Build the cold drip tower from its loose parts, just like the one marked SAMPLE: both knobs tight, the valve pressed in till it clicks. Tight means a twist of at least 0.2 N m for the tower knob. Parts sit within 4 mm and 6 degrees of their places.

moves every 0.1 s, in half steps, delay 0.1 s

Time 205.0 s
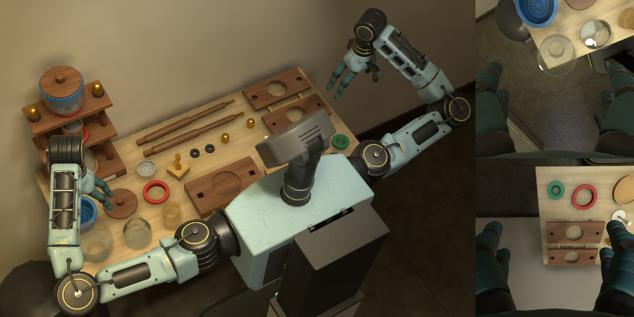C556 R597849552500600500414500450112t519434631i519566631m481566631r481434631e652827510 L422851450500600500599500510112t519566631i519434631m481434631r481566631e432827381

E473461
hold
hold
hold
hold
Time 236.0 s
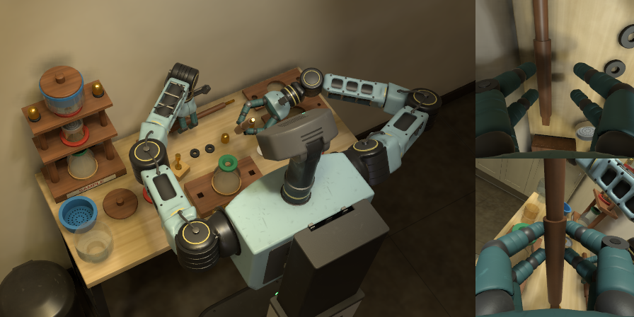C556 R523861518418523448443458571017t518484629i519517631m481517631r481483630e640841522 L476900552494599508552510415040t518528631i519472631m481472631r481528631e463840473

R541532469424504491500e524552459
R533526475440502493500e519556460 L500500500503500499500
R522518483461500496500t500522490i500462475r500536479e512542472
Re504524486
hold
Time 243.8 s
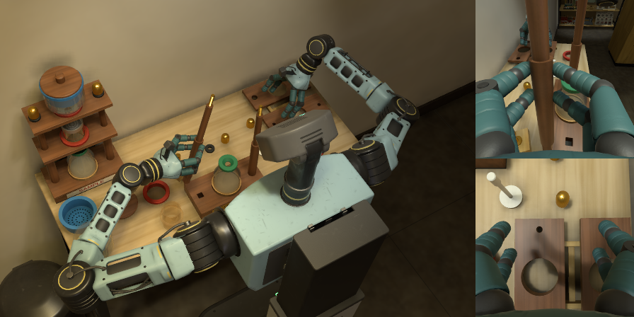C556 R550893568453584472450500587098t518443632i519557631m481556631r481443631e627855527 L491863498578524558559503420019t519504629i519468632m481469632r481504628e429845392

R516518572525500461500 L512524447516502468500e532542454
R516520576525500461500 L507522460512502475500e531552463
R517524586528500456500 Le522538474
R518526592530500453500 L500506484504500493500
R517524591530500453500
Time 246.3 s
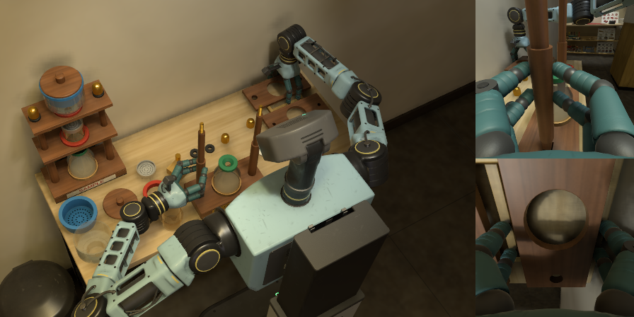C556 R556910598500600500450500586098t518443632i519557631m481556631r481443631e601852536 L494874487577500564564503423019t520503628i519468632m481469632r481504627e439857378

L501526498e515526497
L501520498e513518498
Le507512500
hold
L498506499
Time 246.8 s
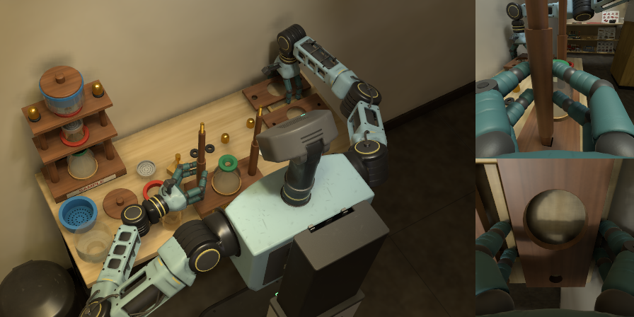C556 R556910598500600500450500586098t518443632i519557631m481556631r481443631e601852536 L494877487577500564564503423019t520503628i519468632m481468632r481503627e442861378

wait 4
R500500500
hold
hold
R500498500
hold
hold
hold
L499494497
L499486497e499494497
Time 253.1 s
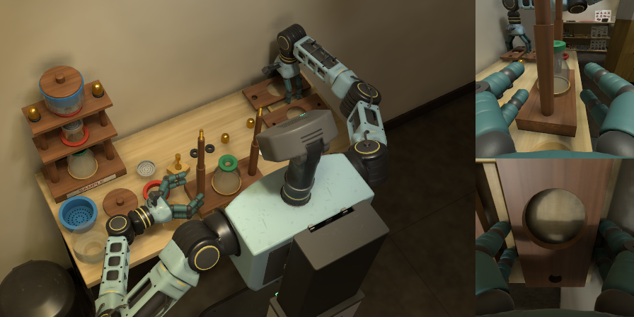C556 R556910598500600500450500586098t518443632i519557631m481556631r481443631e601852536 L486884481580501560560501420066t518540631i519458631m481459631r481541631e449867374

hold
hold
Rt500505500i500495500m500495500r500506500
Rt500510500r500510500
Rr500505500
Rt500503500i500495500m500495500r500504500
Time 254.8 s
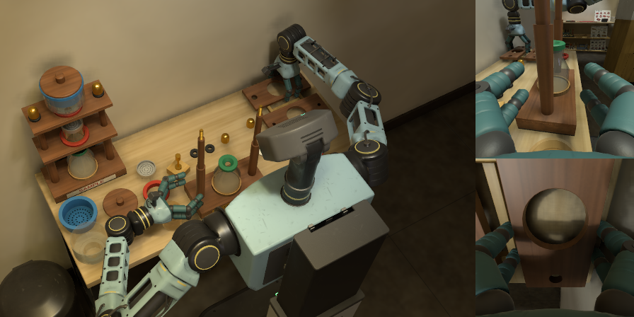C556 R556910598501600500450500586083t518451631i519551631m481551631r481451631e601852536 L486884481580501560560501420066t518540631i519458631m481459631r481541631e450867373

R497416494i500467498m500467498
R495390485i500466498m500466498
R484378468t500521500
R475378448
R465384429
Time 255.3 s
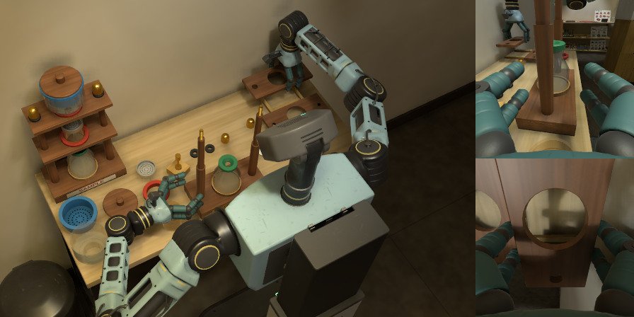C556 R555893596500600501450499586084t518451631i519551631m481551631r481451631e604847537 L486884481580501560560501420066t518540631i519458631m481459631r481541631e450867373

R460390419e514470504
R459392416e513456505
R458392413497500501500e509440508
R458392413e505430507
R457392410e500420507
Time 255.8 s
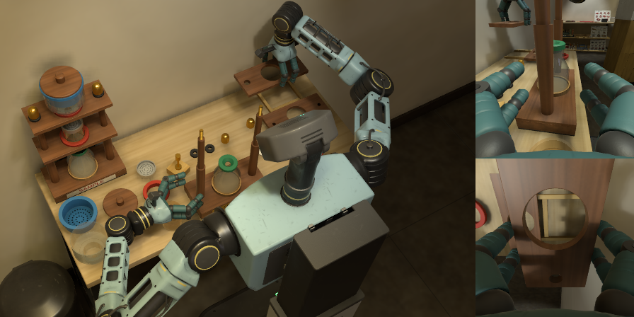C556 R547872581500600501450499586084t518451631i519551631m481551631r481451631e607841538 L486884481580501560560501420066t518540631i519458631m481459631r481541631e449867373

R457394410e494414503
R457394410e491408499
R459394411497502501500e486408496
R458392413e480402491
R458392413e477398484
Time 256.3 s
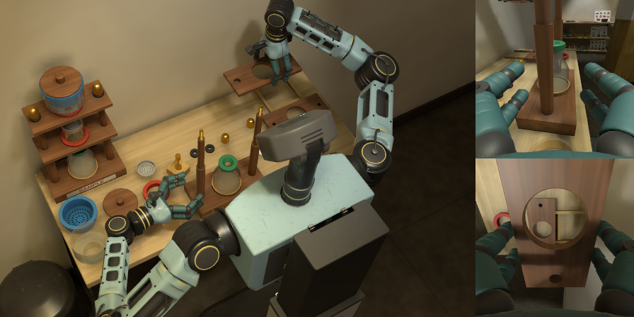C556 R540853566500600501450499586084t518451631i519551631m481551631r481451631e606824539 L486884481580501560560501420066t518540631i519458631m481459631r481541631e449867373

R456392412e474394478
R457394410e471392469
R456396409e467392462
R454402404e462398457
R450410399e459410455
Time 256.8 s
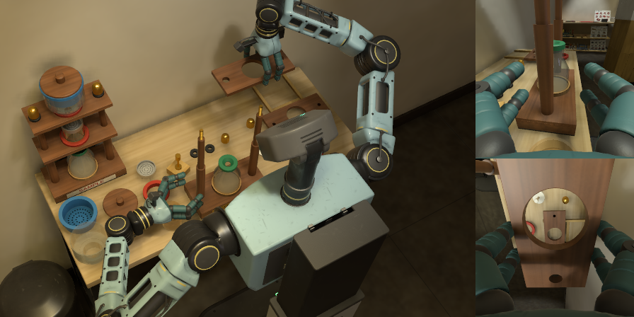C556 R530831548500600500450500587084t518451631i519551631m481551631r481451631e602804535 L486885481580501560560501420066t518540631i519458631m481459631r481541631e449867373

R448424391e452428458
R445440384499502502500e447444464
R441462380e445456468
R440482377
R444500386
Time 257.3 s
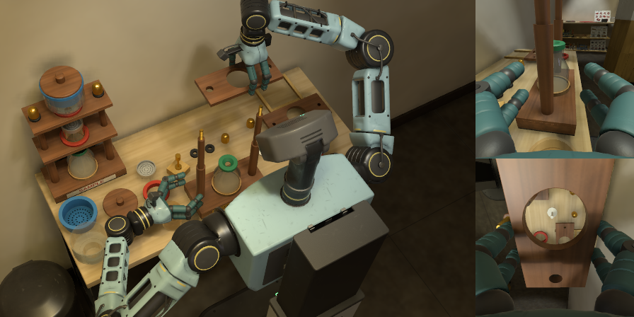C556 R520819527500600501451499587084t518451631i519551631m481551631r481451631e593790527 L486884481580501560560501420066t518540631i519458631m481459631r481541631e449867373

R452510403
R469510433
R483506462
hold
hold
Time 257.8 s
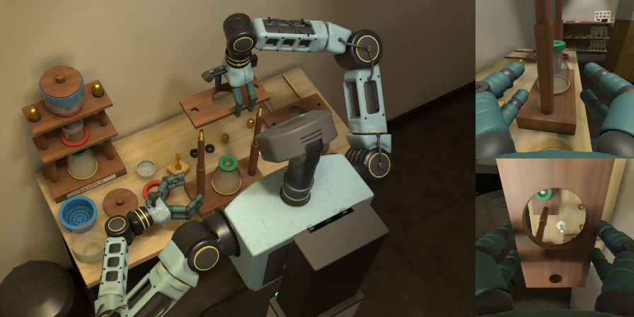C556 R512820512500600501451499587084t518451631i519551631m481551631r481451631e585787523 L485885481580501560560501420066t518540631i519458631m481459631r481541631e449867373

R502500497
hold
hold
R509502489
R514504480
R521506473500502500500
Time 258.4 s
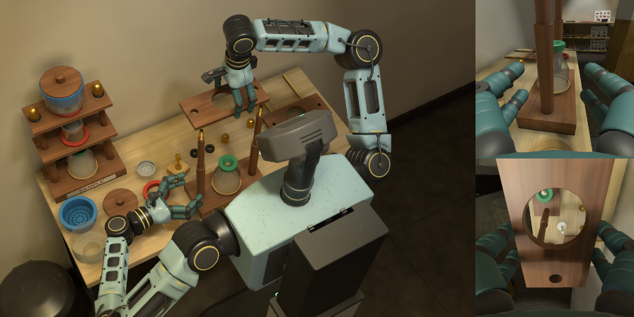C556 R512820511499600500451500587084t518451631i519551631m481551631r481451631e585787523 L485885481580501560560501420066t518540631i519458631m481459631r481541631e449867373

R524508467
R525508466499500497500
R524508467
R518510478e511496497
R510514487
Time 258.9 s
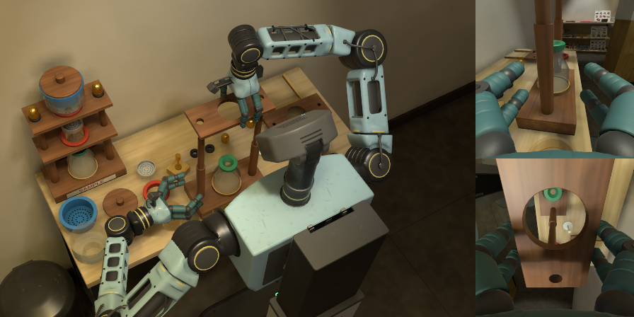C556 R516822505500600500451500587084t518451631i519551631m481551631r481451631e587787524 L486885481580501560560501420066t518540631i519458631m481459631r481541631e449867373

R506516494
R502518497
R504518498
R504520498
R503526499
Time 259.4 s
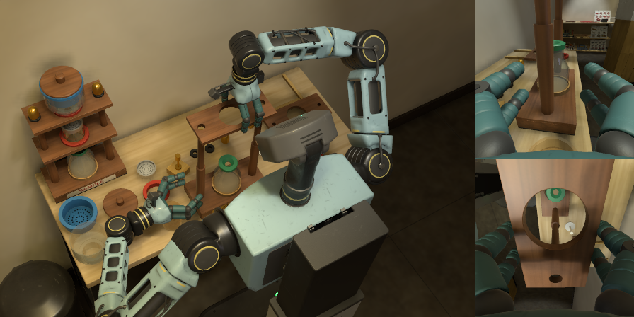C556 R517826504501600500451500587084t518451631i519551631m481551631r481451631e589787524 L485885481580501560560501420066t518540631i519458631m481459631r481541631e449867373

R503530499
R503530499
R503526499
R503520499
R503516499
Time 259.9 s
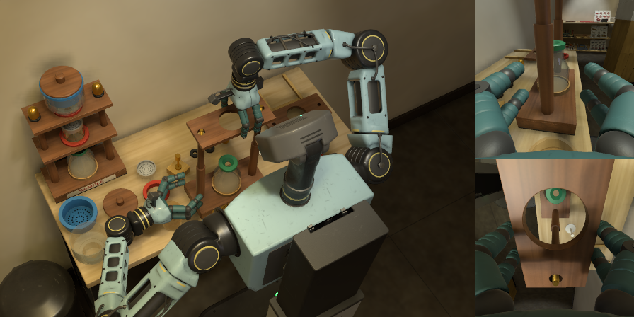C556 R517831504501600500451500587084t518451631i519551631m481551631r481451631e589789525 L485885481580501560560501420066t518540631i519458631m481459631r481541631e449867373

R503510499
hold
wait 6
R504500498
hold
hold
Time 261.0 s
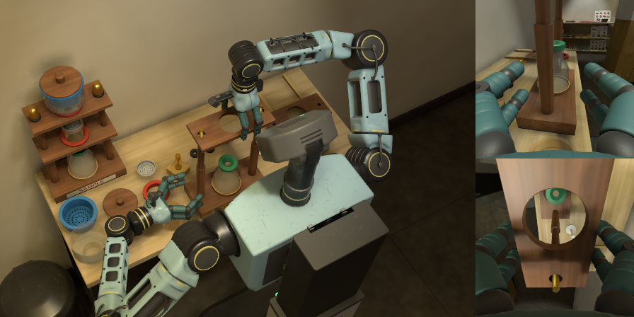C556 R517833504501600500451500587084t518451631i519551631m481551631r481451631e589789526 L486885481580501560560501420066t518540631i519458631m481459631r481541631e449867373

R503498499
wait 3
R501500498501500503500
R501504498
R501510498
R503516499
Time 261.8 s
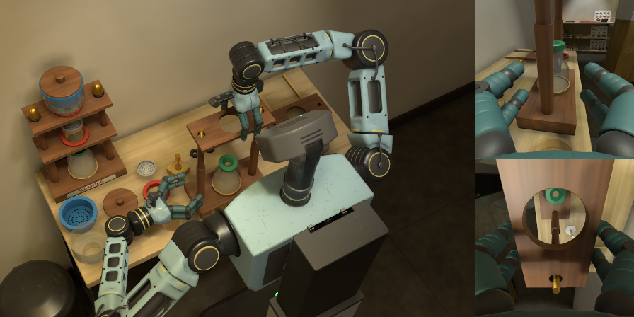C556 R517834504500600500451500587084t518451631i519551631m481551631r481451631e589790526 L486885481580501560560501420066t518540631i519458631m481459631r481541631e449867373

R503518499
R503516499
R503512499
hold
hold
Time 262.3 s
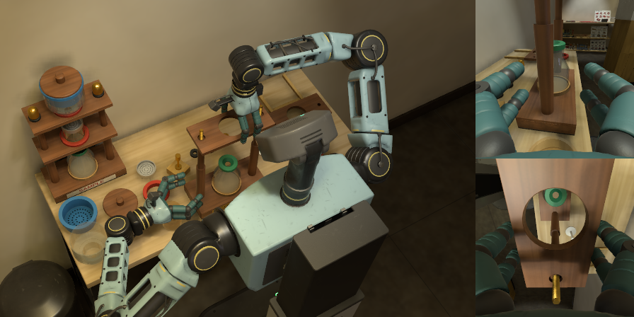C556 R517837504500600500451500587084t518451631i519551631m481551631r481451631e589791527 L486885481580501560560501420066t518540631i519458631m481459631r481541631e449867373

hold
hold
R503522499
R503544499e499508506
R503564499
R503572499
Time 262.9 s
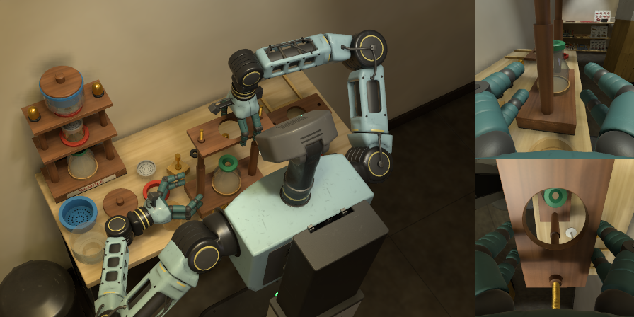C556 R517841504500600500451500587084t518451631i519551631m481551631r481451631e590792528 L486885481580501560560501420066t518540631i519458631m481459631r481541631e449867373

R503578499
R503578499
R503580499
R504578498
R502574497e489522510
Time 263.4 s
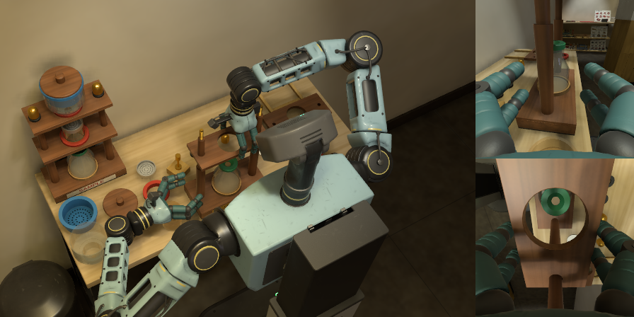C556 R517855504500600500451500587084t518451631i519551631m481551631r481451631e589796530 L485885481580501560560501420066t518540631i519458631m481459631r481541631e449867373

R502566497e490518508
R504548498
hold
hold
hold
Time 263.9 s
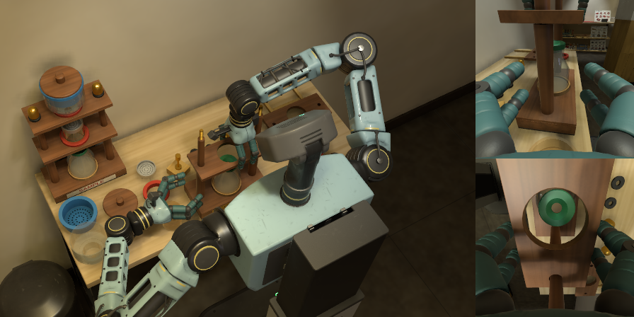C556 R517867504500600500451500587084t518451631i519551631m481551631r481451631e587800532 L485885481580501560560501420066t518540631i519458631m481459631r481541631e449867373

hold
Rt500517501i500474500m500474500r500526499 L490470508499500513500t500506500i500495500m500494500r500506500
Rt500506501i500491501m500491501r500509501 L479444516498502531500t500510500i500491500m500491500r500509500
R502500501500500500500t500499500i500501500m500501500r500499500 L468432523497504549500i500492500
Rt500497500i500503500m500503500r500497500 L462438529495506560500r500505500
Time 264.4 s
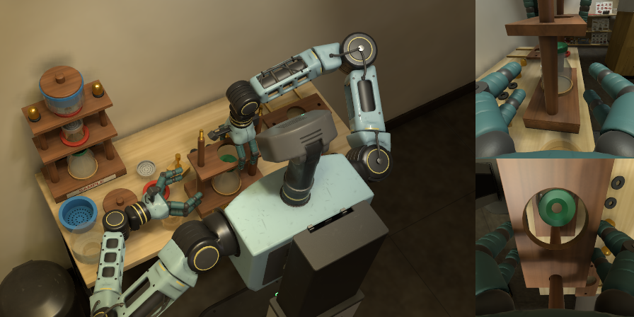C556 R517867504500600500451500587085t518450631i519552631m481552631r481450631e587800532 L483880482580508560560506420078t518548631i519453631m481453631r481546631e447864374

Rt500495500i500505500m500505500r500495500 L458456533494510566500e424392543
R503496499t500491500i500508500m500508500r500491500 L452472535495512569500
R503480499i500505500m500505500r500493500 L447484536493514568500e449436560
R501460498t500496500i500502500m500502500 L444492537491514567500
R500426500500506500500r500499500 L445494542491516567500
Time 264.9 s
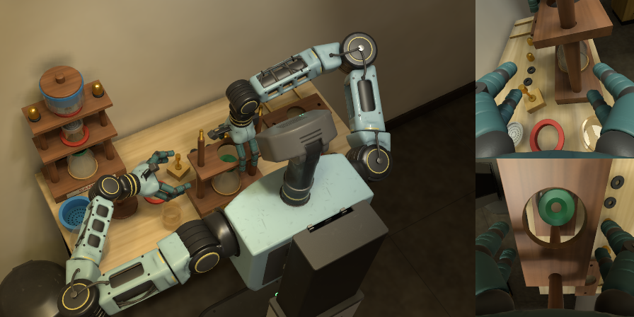C556 R517866504500600500451500587103t518440631i519560631m481559631r481441631e587800532 L474874489573544552545526415084t518550631i519450631m481450631r481549631e433846382

R497396501500512500500t500501500 L448496546488520567500
R497372501500516500500e508454475 L452496551487524566500
R495358501500518500500e505448468 L457500554484526567500
R496352502500520500500e500448465 L464508546482528566500
R497350501500520500500e496450463 L472522537482530566500
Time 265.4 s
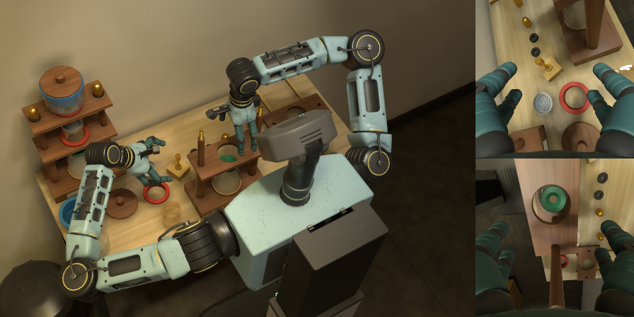C556 R516845505500600500459499591102t518441631i519559631m481559631r481441631e589793529 L464875497553576538518533408084t518550631i519450631m481450631r481550631e430854400

R506352506500522500500e498454464 L481544521479534564500
R514354513500526500500e501456463 L489564507477536563500
R534374525500532500500 L498586492475536559500
R554400538500540500500 L505600480471538557500
R576446556500546500500 L509606473473536551500
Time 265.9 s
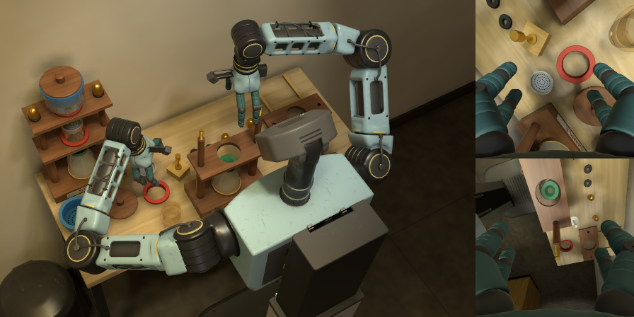C556 R517819507500600500473500596102t518441631i519559631m481559631r481441631e590784522 L459885500526595519488522403084t518550631i519450631m481450631r481550631e430856418

R592488572500550500500 L513600470474532545500
R594522589501550498500e589528517 L511574477480524530500
R582540601501552498500e579534519 L509542484487514518500
R559548613501552498500e556534519
R533550621501552498500e530534520
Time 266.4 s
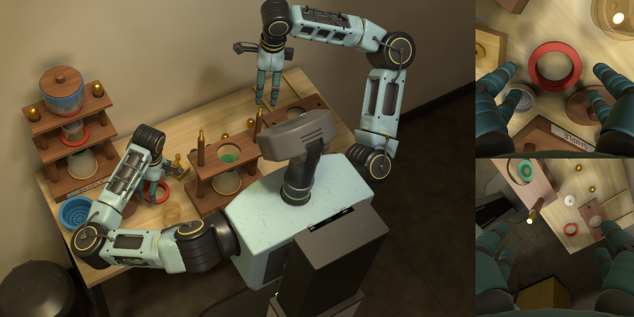C556 R534817523499600500508500600102t518441631i519559631m481559631r481441631e605786523 L460902495501600500466500406084t518550631i519450631m481450631r481550631e432859424

R510554626501552498500e502530520
R493560628501550498500e482526522
R487578613503550499500
R489600591503550499500
R494622559503546499500
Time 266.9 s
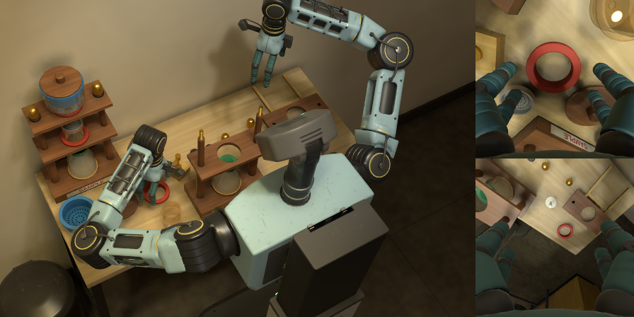C556 R535826545500600499538501593102t518441631i519559631m481559631r481441631e606792527 L460903495500600499466500406084t518550631i519450631m481450631r481550631e432860425

R500636528503540499500
R504644500502534501500e519542518
R509646480502530501500e521540515
R510644467502526501500e521536512
R513644461502524501500
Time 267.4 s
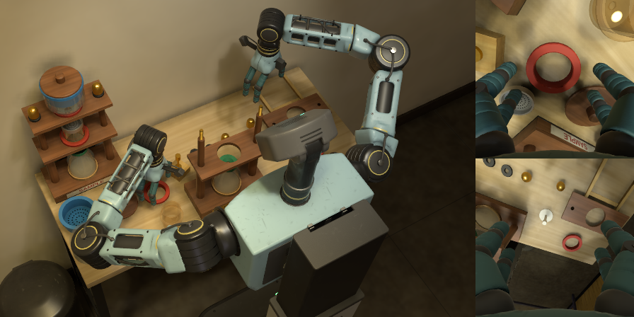C556 R534855550500600500563500578102t518441631i519559631m481559631r481441631e608800532 L460903495500600499466500406084t518550631i519450631m481450631r481550631e432860425

R513642459500522500500
R514640457499522502500
R512628460499520502500
R511610465499518502500e496532511
R508576475499514502500
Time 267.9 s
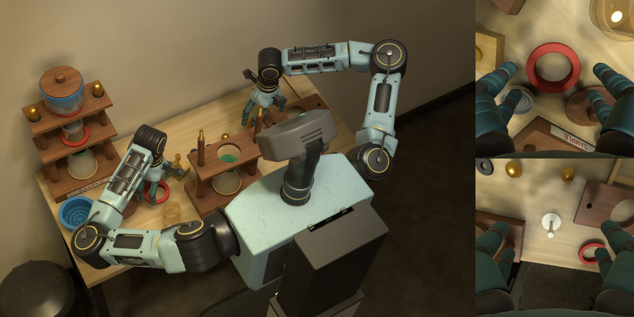C556 R536882543501600500574499568102t518441631i519559631m481559631r481441631e610808535 L460903495500600499466500406084t518550631i519450631m481450631r481550631e432860425

R505542484
hold
hold
hold
hold
L503516499502500501500
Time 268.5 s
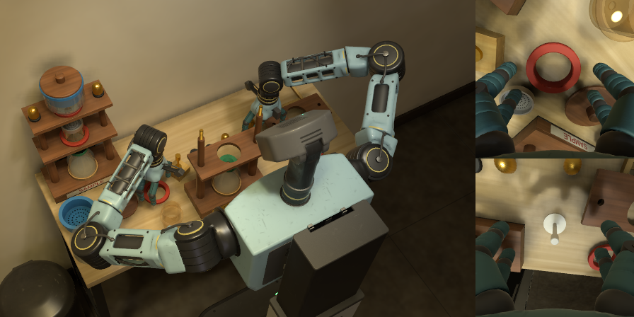C556 R537889541500600500577500564102t518441631i519559631m481559631r481441631e610811535 L460903495500600499466500406084t518550631i519450631m481450631r481550631e432860425

L503530502
L504542500
L503542499
L501532498
hold
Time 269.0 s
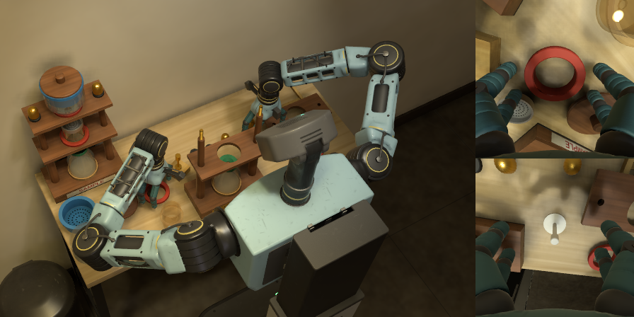C556 R537889541500600500577500564102t518441631i519559631m481559631r481441631e610811535 L460908495500600500466500406084t518550631i519450631m481450631r481550631e433862424

hold
hold
hold
Lt500494500i500506500m500505500r500494500
Lt500488500i500512500m500511500r500488500
Lt500488500i500512500m500511500
